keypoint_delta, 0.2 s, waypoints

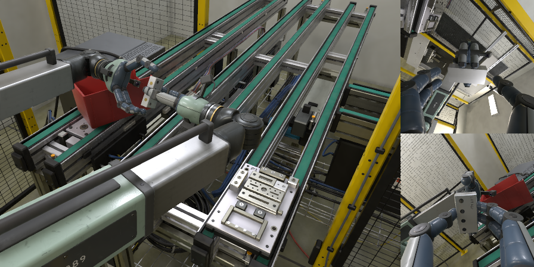R -95 393 654, -82 0 57, 47 58 67, 28, tips 0 -23 145, 12 21 146, -12 22 146. L -119 395 674, 73 -7 -68, 34 -82 46, 91, tips 0 54 145, 12 -54 147, -12 -54 147. Camera 1557, 2 62 79, 100 -3 0

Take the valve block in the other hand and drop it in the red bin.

R500500500507508510493491490t500526489i500480493m500479492 L515500489495501496499494499t500500499i500500500m500500500
